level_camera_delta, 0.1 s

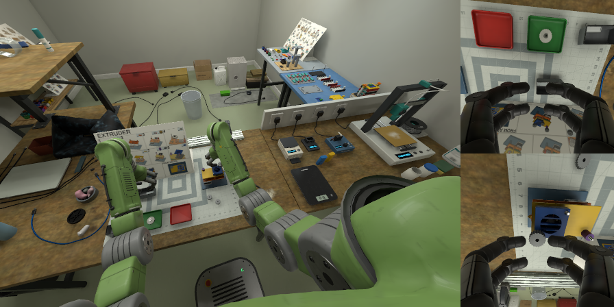R -58 676 494, -5 99 15, -95 0 -30, 31, tips 19 -23 131, 18 23 131, -18 23 130, -18 -23 131. L -384 650 333, 0 100 0, -96 0 -28, 22, tips 18 19 131, 18 -19 130, -18 -19 130, -18 18 130. Base. Camera 788, 0 78 63, 100 0 0

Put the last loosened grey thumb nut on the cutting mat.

R509501500501561500501t500499500i500500500m500500500r500500500 L500500500500500500501t500500499i500500500m500500500r500500500 B500500500
